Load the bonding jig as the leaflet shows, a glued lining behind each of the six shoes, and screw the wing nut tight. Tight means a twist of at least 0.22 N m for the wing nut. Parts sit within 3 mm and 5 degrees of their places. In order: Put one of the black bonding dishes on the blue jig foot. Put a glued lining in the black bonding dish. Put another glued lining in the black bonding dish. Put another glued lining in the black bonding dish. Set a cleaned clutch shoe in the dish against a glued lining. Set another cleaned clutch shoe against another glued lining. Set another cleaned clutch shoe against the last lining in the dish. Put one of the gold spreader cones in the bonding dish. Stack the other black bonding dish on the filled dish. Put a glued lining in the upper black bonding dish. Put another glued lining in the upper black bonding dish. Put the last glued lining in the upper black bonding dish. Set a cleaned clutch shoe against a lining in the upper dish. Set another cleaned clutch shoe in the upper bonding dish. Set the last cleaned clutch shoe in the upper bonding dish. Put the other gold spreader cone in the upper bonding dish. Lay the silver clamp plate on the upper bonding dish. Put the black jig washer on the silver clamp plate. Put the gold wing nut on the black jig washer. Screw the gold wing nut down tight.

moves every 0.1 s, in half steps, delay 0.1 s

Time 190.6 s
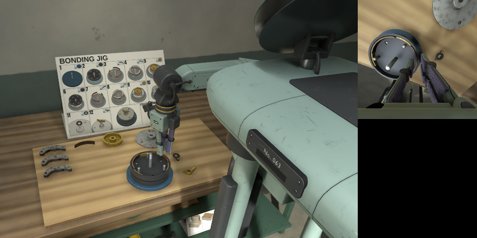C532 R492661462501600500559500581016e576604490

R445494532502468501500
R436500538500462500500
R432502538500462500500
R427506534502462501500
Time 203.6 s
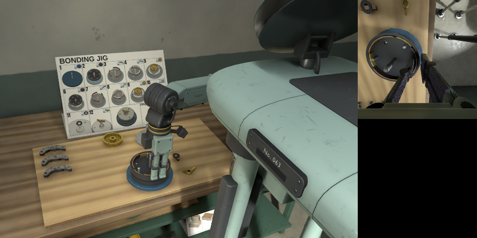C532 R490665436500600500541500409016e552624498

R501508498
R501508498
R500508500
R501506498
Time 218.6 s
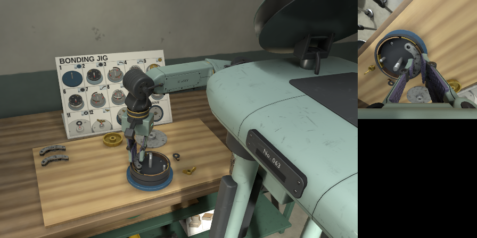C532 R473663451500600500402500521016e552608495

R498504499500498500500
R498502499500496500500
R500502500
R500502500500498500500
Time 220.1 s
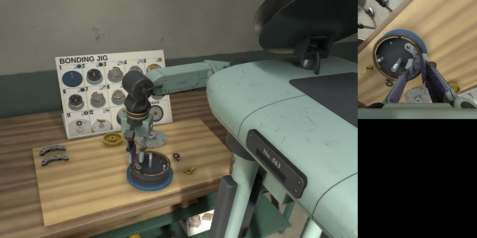C532 R473665451500600500402500518017e551609495

hold
hold
R500500500500500500504
hold
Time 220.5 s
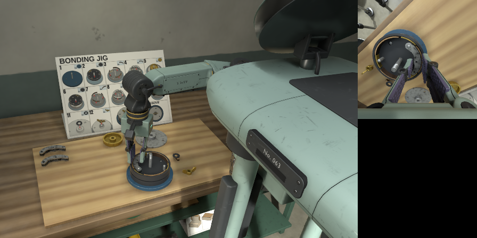C532 R473665451500600500402500518022e551609495

hold
hold
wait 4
R500496500
R500492500500500500504
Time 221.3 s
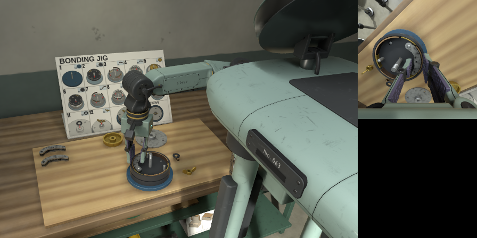C532 R473664451500600500402500518025e551609495

R500486500
R498482499
R485476501
R467476502500502500500
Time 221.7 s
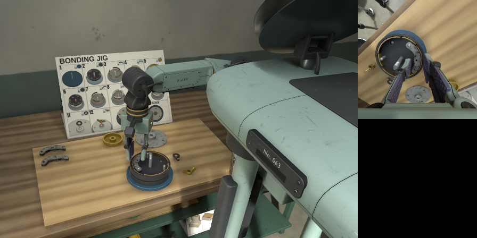C532 R472661451500600500402500518029e550607495

R447484505500512500500
R433496506502522501500
R428504509502532501500
R430508509500536500500
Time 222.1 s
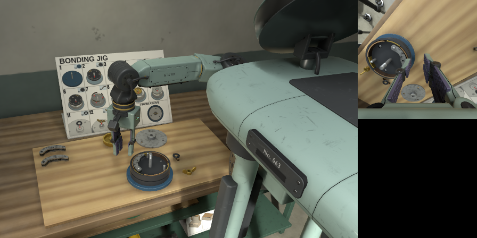C532 R459659453501600500405501532029e539604493

R432510510499538502500
R434510509501538503500
R432510508502540501500
R432508508502540501500
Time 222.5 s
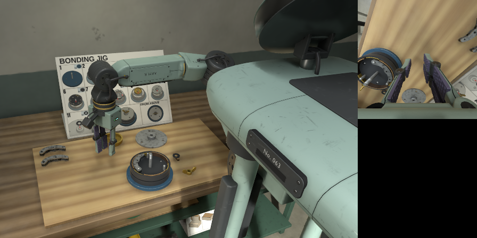C532 R447661454501600500416501554029e531603491

R434506509501538503500
R434506511501538503500
R432506510501540503500
R432510510502538501500
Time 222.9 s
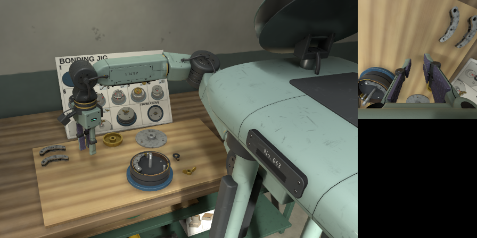C532 R431662456500600500437500577029e516603486

R424514514502534501500
R421518517499530502500
R417520520499530502500
R420524518501528503500
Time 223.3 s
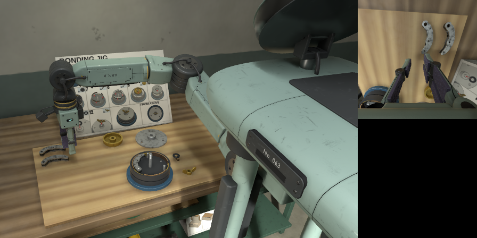C532 R415666460501600500457501590029e502606480

R438530510502518501500
R463536503502508501500
R481534499501504503500
R494524498
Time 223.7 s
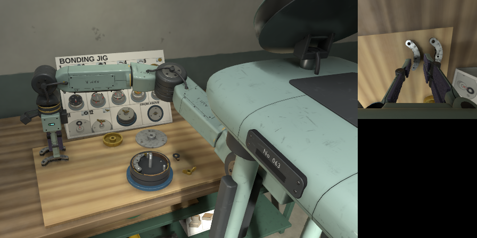C532 R405672461501600500465500594029e494611475

R501518498
R500516500
R500512500
R500506500
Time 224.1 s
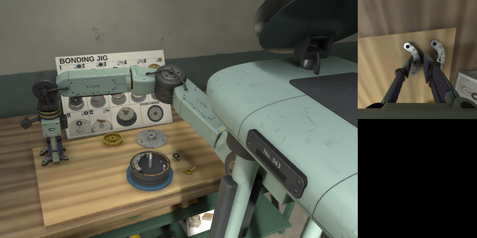C532 R405676461500600500466500594029e494612476

hold
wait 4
R501500496500500500493
R500500494500500500471
hold
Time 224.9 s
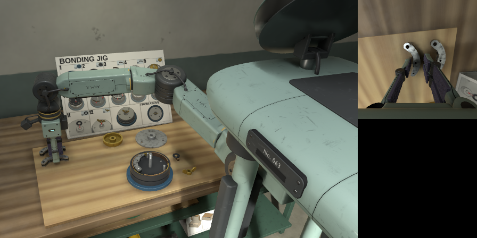C532 R405676460500600500465500594026e495612476

hold
hold
hold
hold
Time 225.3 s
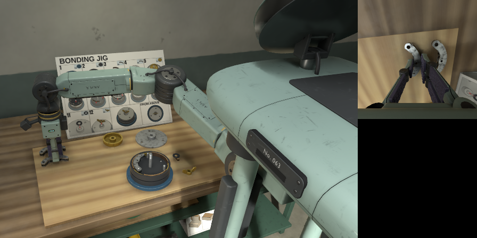C532 R405676460500600500465500594017e494612476

hold
hold
hold
hold
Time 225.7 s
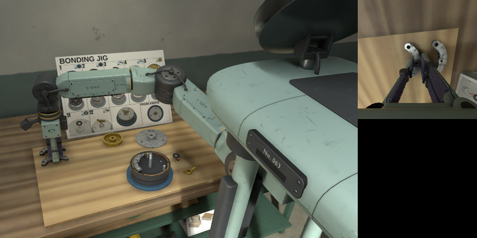C532 R405676460500600500465500594016e494612476

R500496500
R500492500
R500484500
R503478499
R505472498500496500500
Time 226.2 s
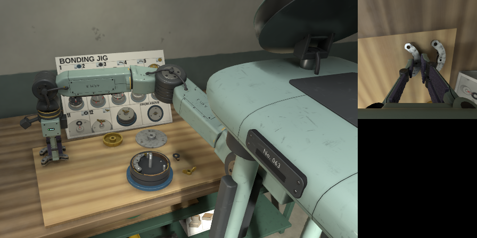C532 R405673460500600500465500594016e495611476

R510470497500492500500
R521472495500480500500
R534478494500468500500
R542482492499462497500
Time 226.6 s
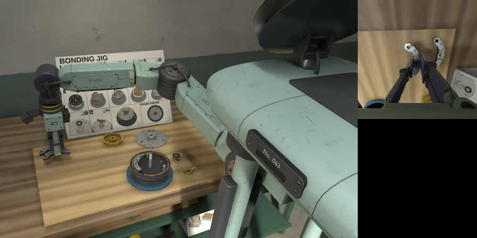C532 R410668459499600501453499588016e499608478

R544480491499460497500
R542482491498462499500
R544482491500462500500
R544484491500462500500
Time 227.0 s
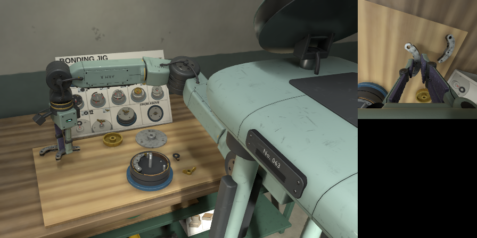C532 R419664457499600500430499572016e506606482

R543486489501462498500
R541490488499462497500
R541492488498460499500
R543494489498460499500
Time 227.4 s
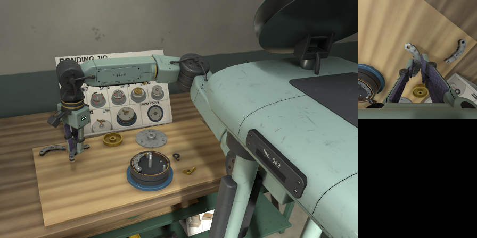C532 R426662455500600500415500553016e511605484

R544494487500462500500
R542494486501462498500
R544494487499462497500
R543494489499462497500
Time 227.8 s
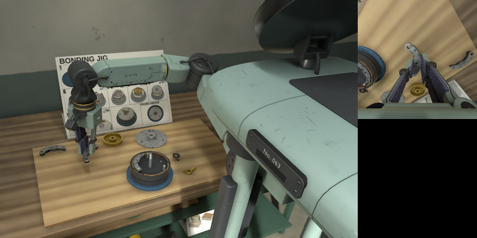C532 R437661452500600500403500524016e519605488

R543494489500462500500
R542494486500462500500
R543494484498460499500
R542492486498460499500
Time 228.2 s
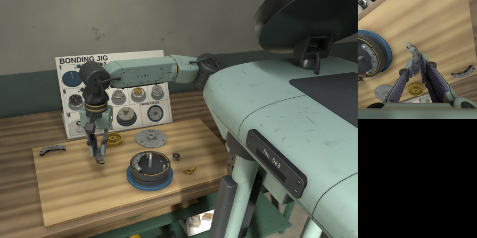C532 R445660449499600500400499496016e526606491

R543492489500462500500
R543494484501462498500
R541496482501462498500
R544498481501460498500
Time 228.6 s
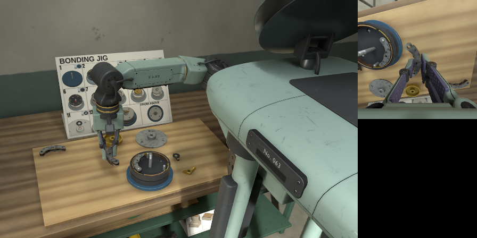C532 R454658446500600500405500468016e531608493

R547498479498462499500
R545500477498462499500
R543498478500462500500
R543498478501462498500
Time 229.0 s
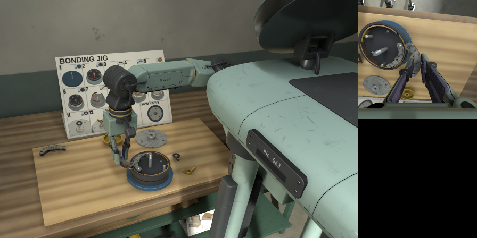C532 R464658442499600500418499443016e536610494

R545500479499462497500
R542502480499460497500
R535500481500460500500
R528498483500462500500e515488499
